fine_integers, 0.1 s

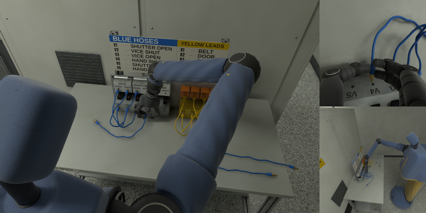R 826 -56 45, 2 23 -97, -3 97 23, 5, tips 0 -16 158, 15 9 161, -15 14 160. Base. Camera -105 -270 1073, 70 10 -71, 14 -99 0
82599,-5577,4515,-433,30932,3646,506,0,-1642,15826,1517,863,16063,-1517,1367,15978,0,0,0

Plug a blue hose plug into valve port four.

82838,-4903,3952,-357,30891,3679,0,0,229,14616,1517,-767,15096,-1517,-154,15142,10,3,3
